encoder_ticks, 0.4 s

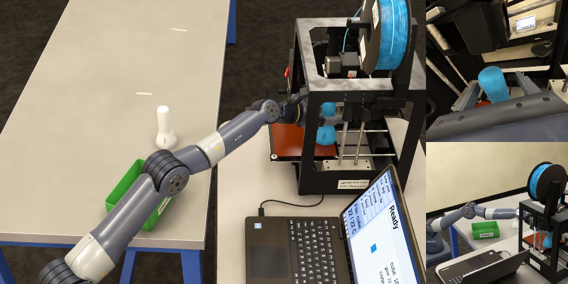R joints 50 65 17 -42 30 -137, 557 -705 186, 33 -91 -26, -94 -34 1, 81. Torso joints 432. Camera -753 -400 1260, 74 3 -67, 1 -100 -3
2616,2792,2243,1576,2391,484,81,432

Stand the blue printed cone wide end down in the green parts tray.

2615,2790,2246,1571,2388,493,60,432
